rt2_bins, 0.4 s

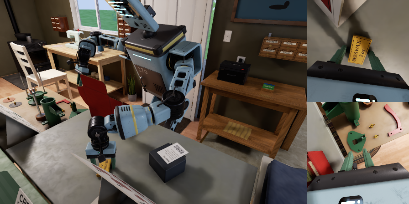R 440 -341 945, 34 0 -94, 0 -100 0, 30. L 615 302 814, 0 0 -100, 80 -61 0, 68. Base. Camera 817 826 1424, -59 -64 -48, -74 67 2

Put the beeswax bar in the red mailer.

0 128 128 128 128 128 128 186 128 128 128 128 128 128 120 128 128 128
